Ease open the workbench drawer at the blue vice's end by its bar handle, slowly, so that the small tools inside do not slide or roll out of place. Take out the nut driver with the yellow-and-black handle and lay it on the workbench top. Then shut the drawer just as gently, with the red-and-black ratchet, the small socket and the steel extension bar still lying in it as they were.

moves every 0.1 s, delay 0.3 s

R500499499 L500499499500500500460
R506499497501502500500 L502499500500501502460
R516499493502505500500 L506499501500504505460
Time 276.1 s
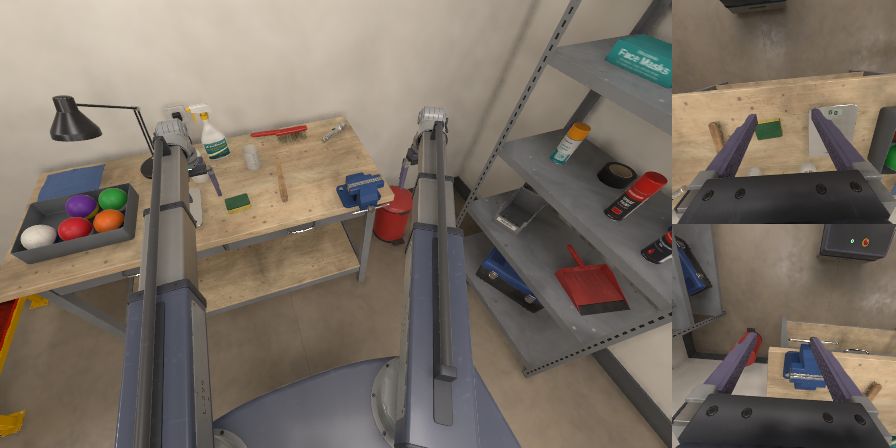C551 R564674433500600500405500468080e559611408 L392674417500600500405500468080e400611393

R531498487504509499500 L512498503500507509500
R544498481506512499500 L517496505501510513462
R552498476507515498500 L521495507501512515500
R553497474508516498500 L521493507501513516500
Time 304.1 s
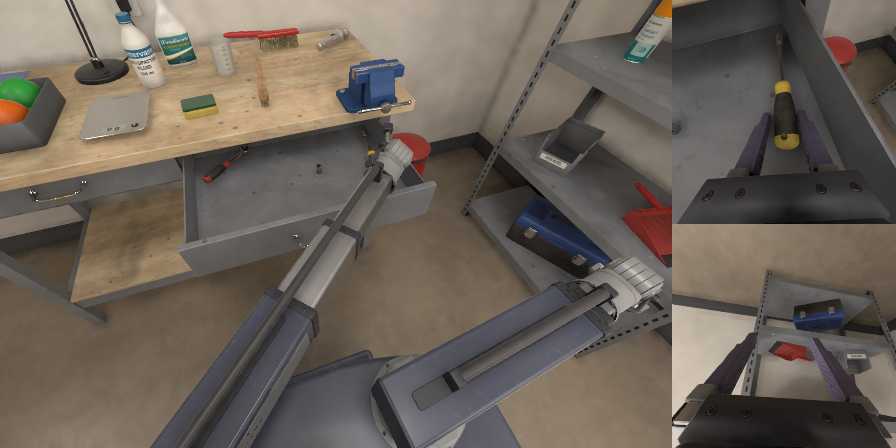C551 R662659329558577527458500591080e602611302 L529655438491571570599500513033e523611372

R499497500 L499498500
R499492500e501493500 L499492500e500493500
R499483500e501485500 L499483500e500485500
R499474500e500478499 L499474500e500478498
R500469500e499475499 L499469500e500475497
R500470500e499475499 L499469500e500475497
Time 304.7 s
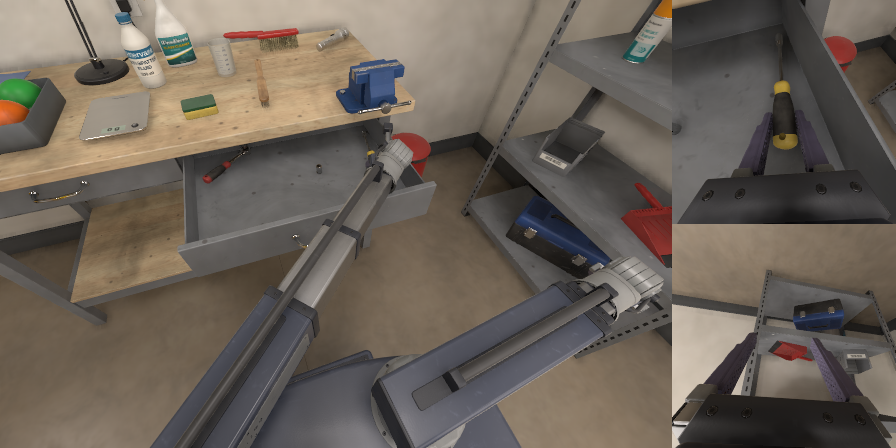C551 R662659329558577527458500591080e602610301 L529656438490571570599500513033e523610372

R499474500e501475500 L499474500e500475500
R499482500e502482500 L499481500e500482501
R499491500 L499491500500500500500
hold
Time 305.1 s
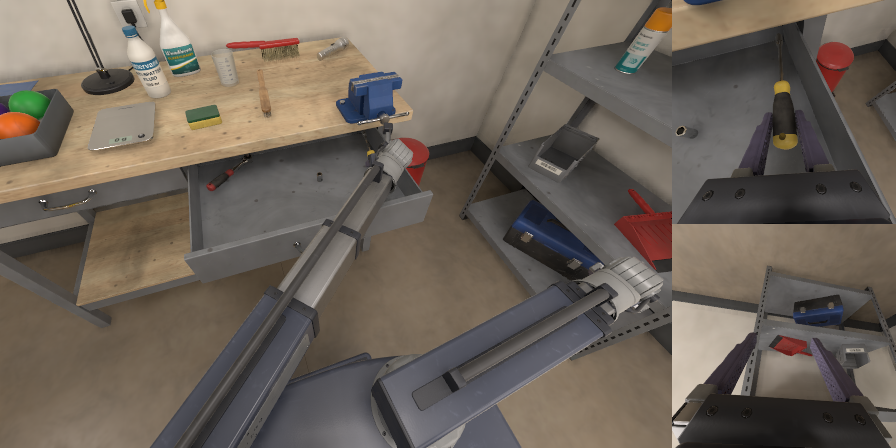C551 R662659329559576527458500591080e602610301 L529655438490570571599500513033e523610372

hold
L495499492501498500500
L490499484501495500500
L485498475501490500500
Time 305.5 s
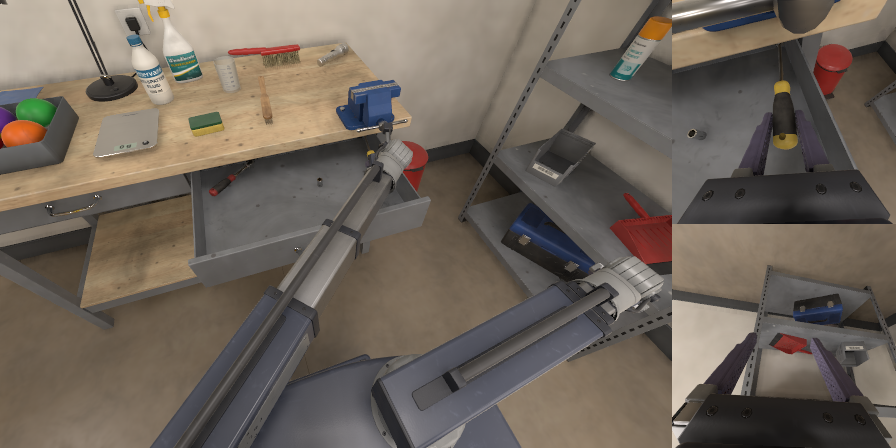C551 R662659329558577527458500591080e602611302 L529655438490571570599500513033e523611372

L482499472500486500500
L481499471500483500500
L482499473500482500500
L484498475501482500500
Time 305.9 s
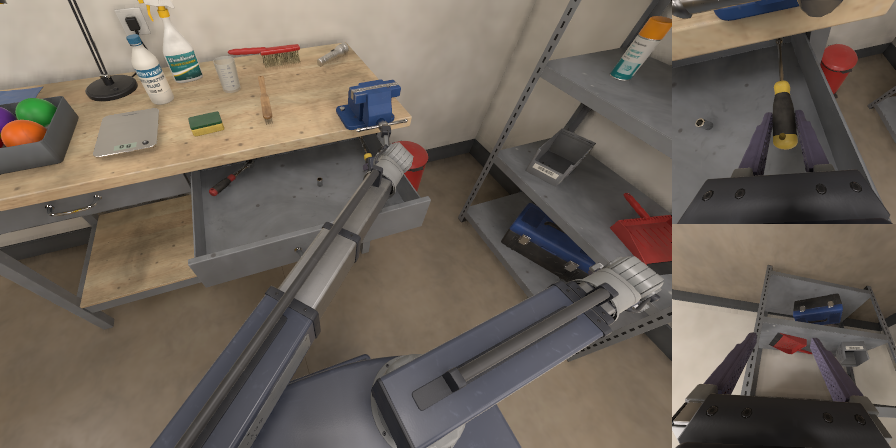C551 R662659329559577527458500591080e602611302 L525655432484570569598500522033e523611365

L485499476501482500500
L485499478500482500500
L485499479500482500500
L487499481500482500500
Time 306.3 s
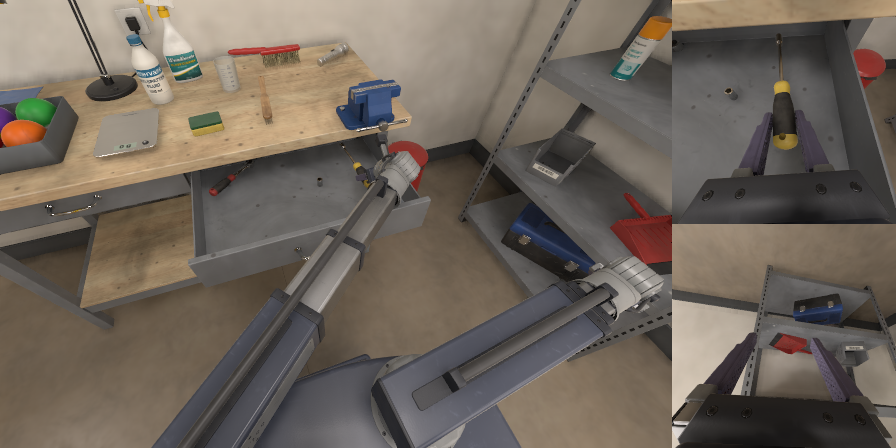C551 R662659329558577527458500591080e602611302 L518655420467570563588500547033e525611360

L488499481500483500500
L490499485500486500500
L492498489500489500500
L495498494
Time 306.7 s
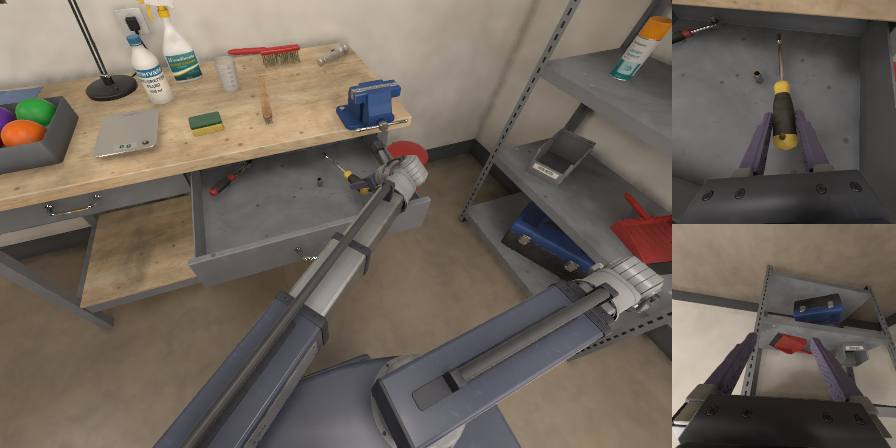C551 R662659329558577527458500591080e602611302 L513656412453571553574500567033e528611358

hold
hold
L500499500500500500500
hold
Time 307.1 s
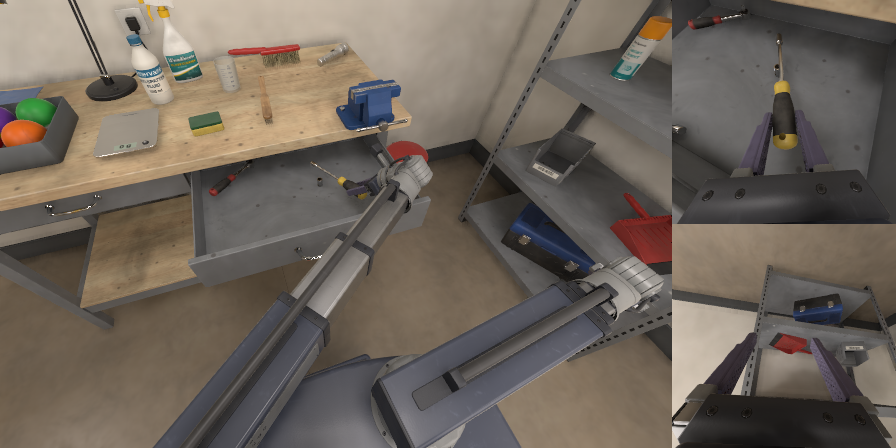C551 R662659329558577527458500591080e602611302 L511655409448571548567500574033e530611358

R499497500 L499497500
R499492500e501493500 L499491500e501493500
R499484500e501485500 L499483500e501485500
R499475500e500479499 L499475500e502479500
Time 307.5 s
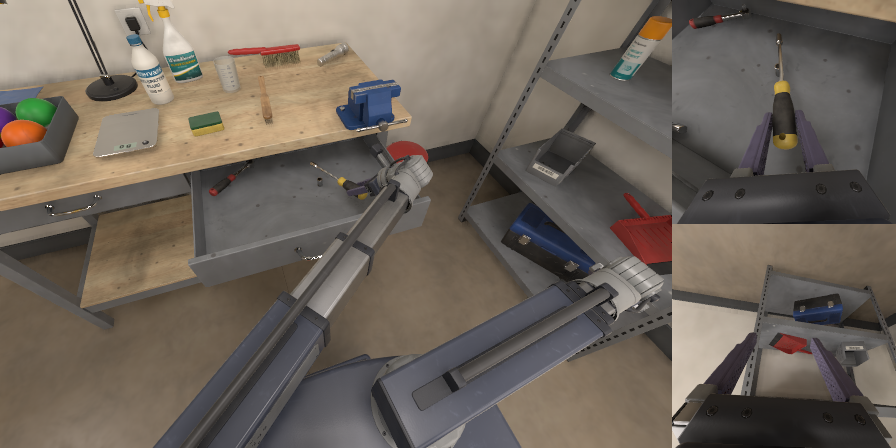C551 R662659329558577527458500591080e602611302 L511656409448571548567500574033e530611359

R499469499e498475498 L499469500e502475499
R499466499e497474498 L499466500e503474498
R499467500e498475498 L499467500500500500500e503475498
R500469501e499475500 L499469500e502475499
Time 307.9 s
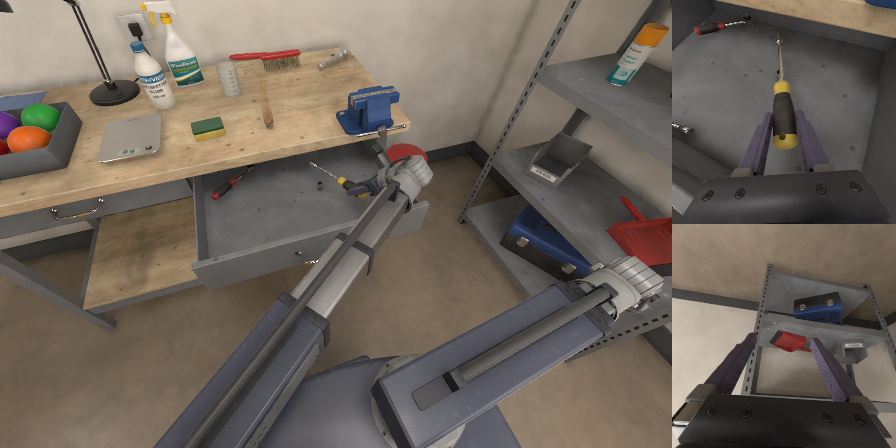C551 R662659329559576527458500591080e602611301 L511655409448570548567500574033e530611358

R500470500e500475500 L499471500e501475500
R499471500e500475500 L499471500e501475500
R499471500e500475499 L499471500e501475500
R499472500e501475500 L499473500e500475501
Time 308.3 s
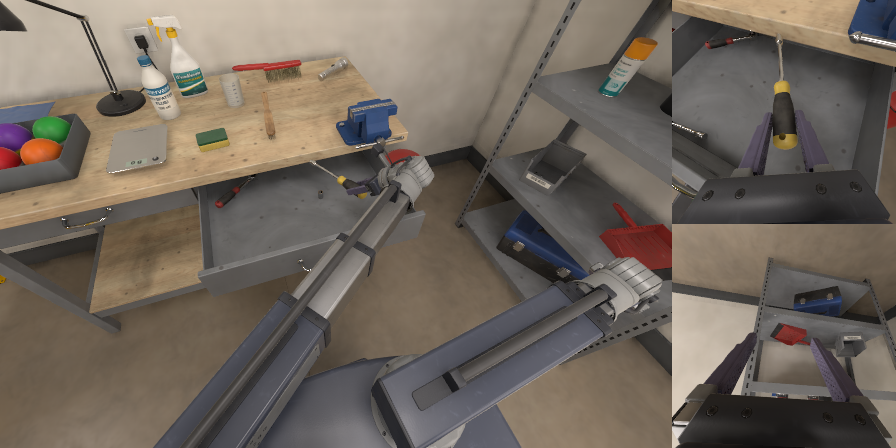C551 R662659329560575527458500591080e602612301 L511655409447569549567500574033e530612358

R499477500e503475501 L499478500e499475502
R499484500e503484501 L499485500e499484502
hold
hold
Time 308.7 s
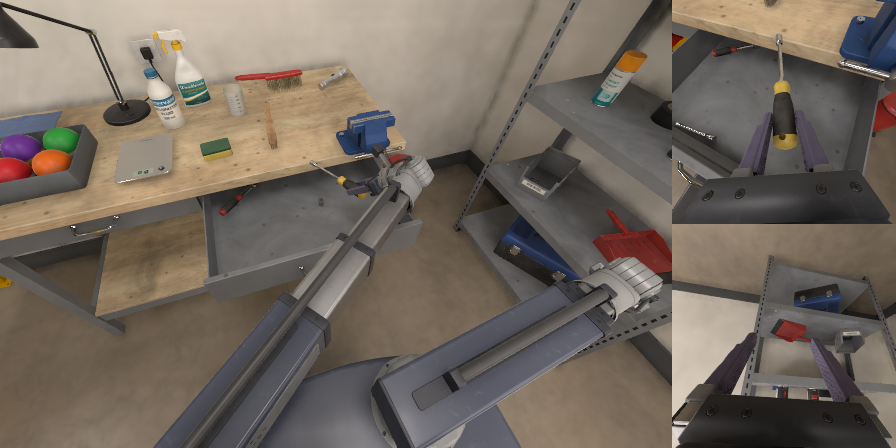C551 R662659329559576527458500591080e602612301 L511655409448570548567500574033e530612358

hold
L493499507500502500500
L486500516500504500500
L476500527499506500500
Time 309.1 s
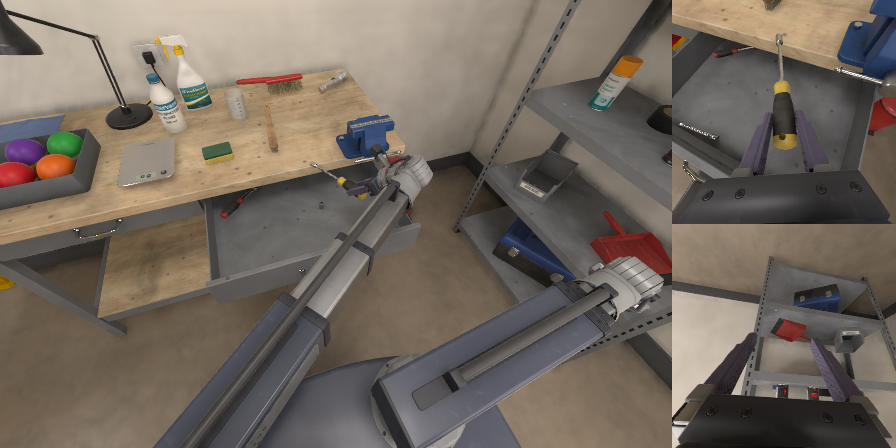C551 R662659329559576527458500591080e602611301 L511655409448570548567500574033e530611358

L470500534499507500500
L465500538500508500500
L464499539501509500500
L464498540501508500500
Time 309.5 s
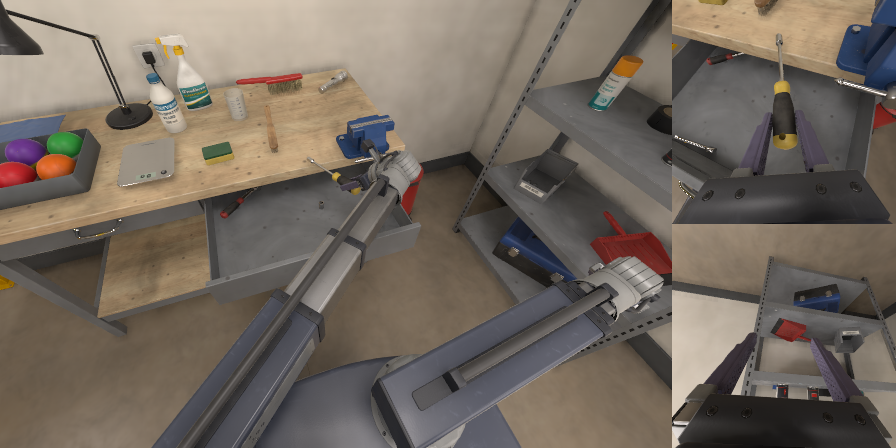C551 R662659329559576527458500591080e602611301 L504656418451571550572501569033e522611365

L466497540501507501500
L468497543501506501500
L472497545502504501500
L475497548502502500500
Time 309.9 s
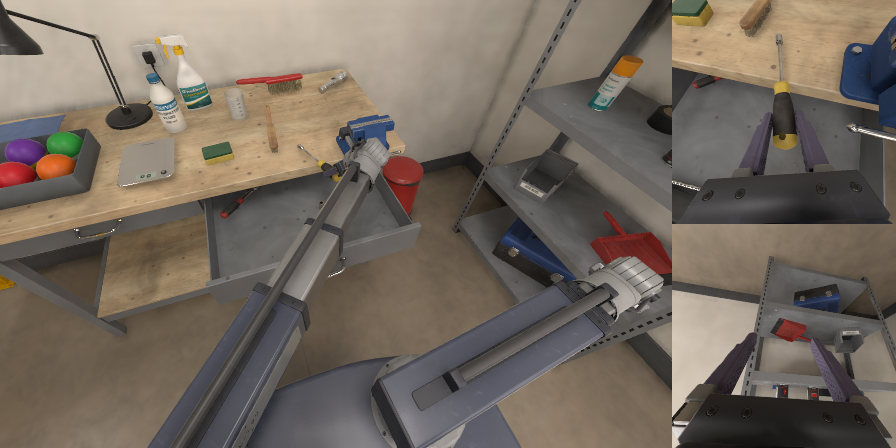C551 R662659329559576527458500591080e602611301 L490656433457571555579500561033e507611376

L479498548501501500500
L480498546
L481498544
L485498534
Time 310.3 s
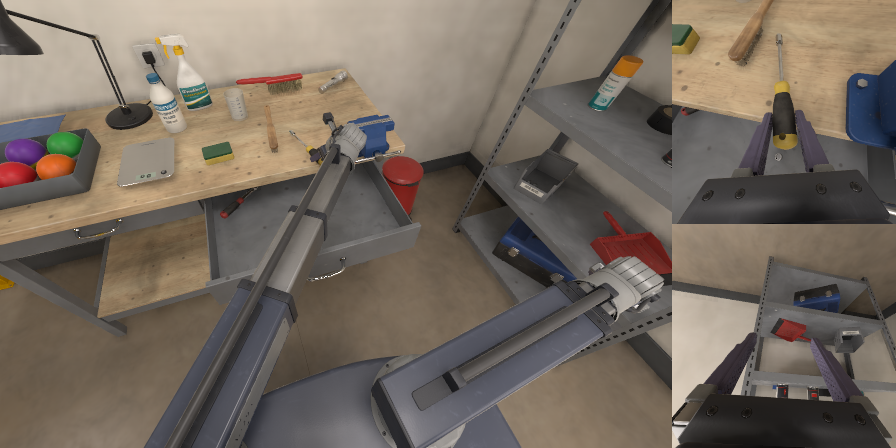C551 R662659329559576527458500591080e602611301 L481656451459571558582500558033e498611391

L489498523
L495498511
hold
L499498500
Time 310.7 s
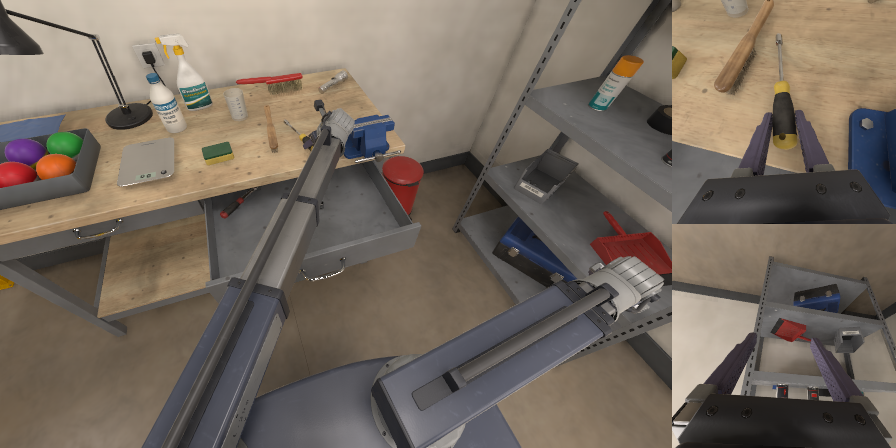C551 R662659329559576527458500591080e602611301 L475656466459571558582500557033e494611405

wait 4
R499499499
L499499499
R499500500 L499500499
R499501500 L499501500
R499502500 L499502500
R499503499 L499503500
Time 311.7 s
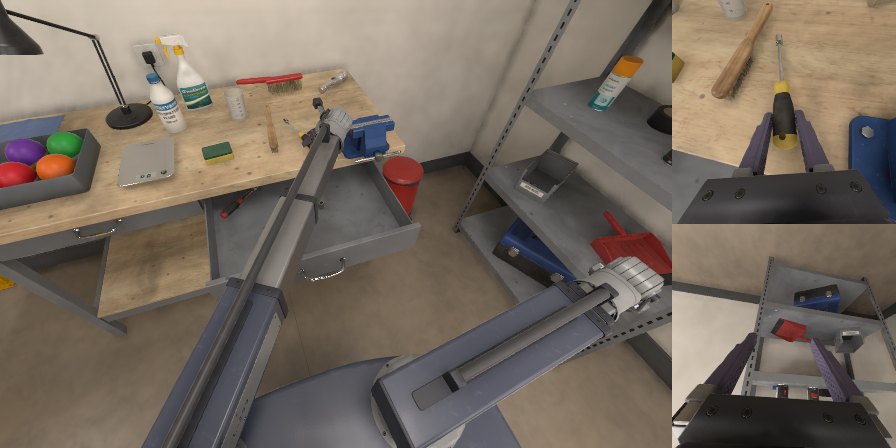C551 R662659329558577527458500591080e602611301 L475656466459571558582500557033e494611406

R499503499 L499503499
R499504499 L499503499
R499503500 L499503500
R499504500 L499504500
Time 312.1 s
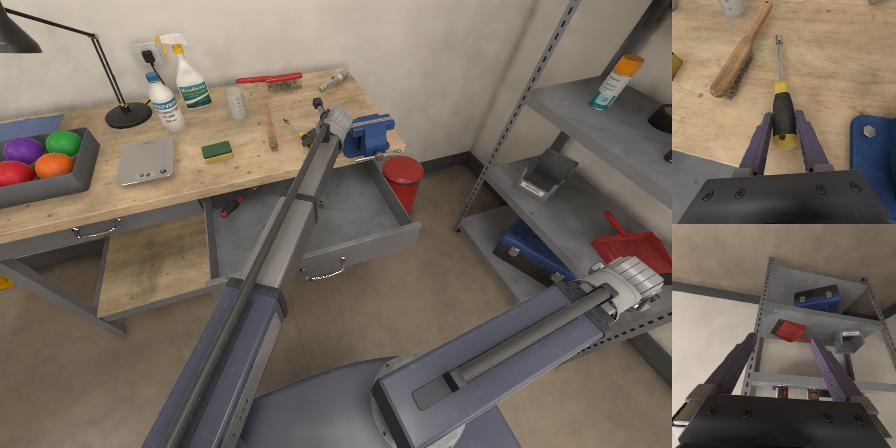C551 R662659329558577527458500591080e602611301 L475655466459571558582500557033e494611406

R499504500 L499504500
R499504500 L499504499
R499504500 L499504499
R499504499 L499504500
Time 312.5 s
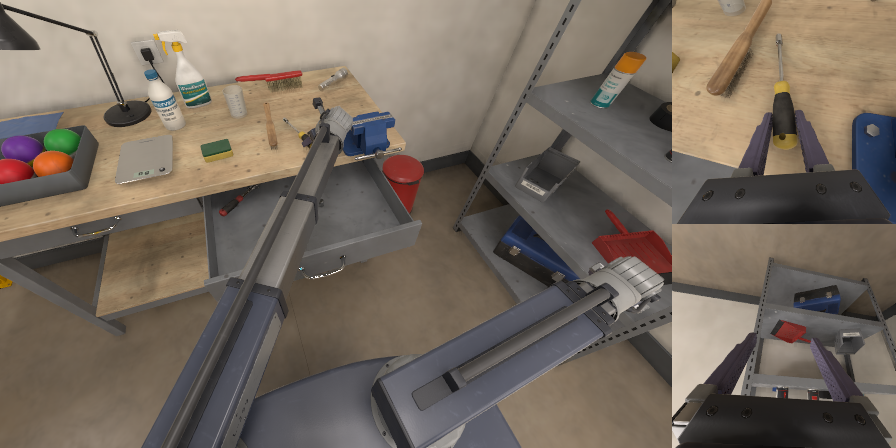C551 R662659329558577527458500591080e602611301 L475655467459571558582500557033e494611406

R499503499 L499503500
R499498500 L499499500
hold
hold
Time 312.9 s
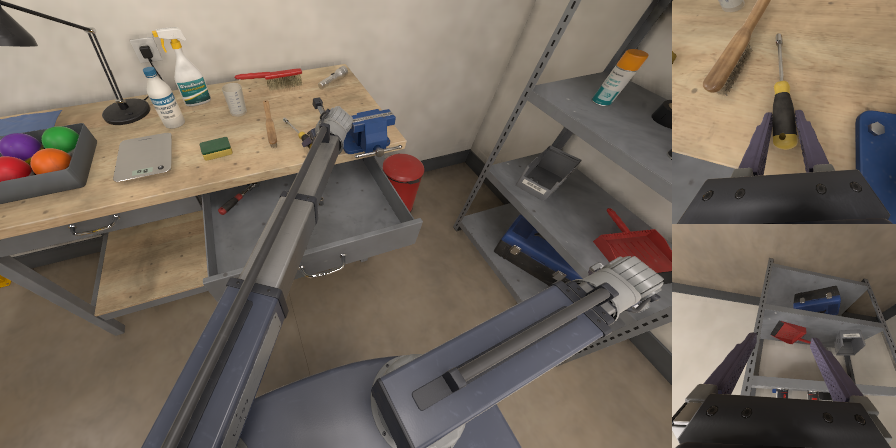C551 R662659329558577527458500591080e602611302 L475655467459570558582500557033e494611406

hold
hold
L499499499500500500523
hold
hold
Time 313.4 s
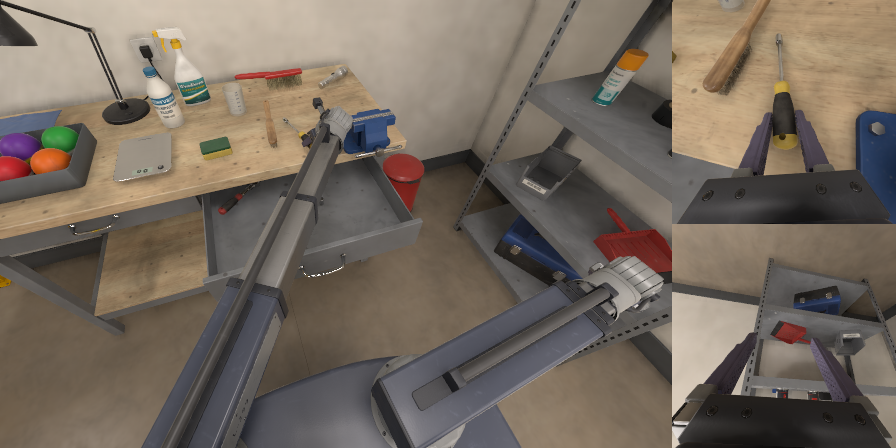C551 R662659329558577527458500591080e602611302 L475655467459570558582500557033e494611406

L499499500
hold
hold
hold
